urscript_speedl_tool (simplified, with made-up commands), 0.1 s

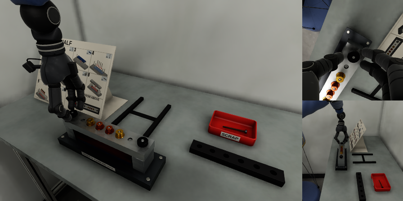R -249 307 429, 0 100 0, 5 0 100, 36, tips 0 -30 176, 15 29 178, -15 28 178. Base. Camera 435, 0 54 84, 100 1 0

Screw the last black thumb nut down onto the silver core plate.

speedl(in_tool([-0.005, 0.001, 0.001, -0.02, -0.03, -1.67]), a=5)
rq_move(191)
set_thumb([0.000, 0.000, 0.000])
set_index([0.000, 0.000, 0.000])
set_middle([0.000, 0.010, 0.000])
set_base([0.000, 0.000, 0.00])
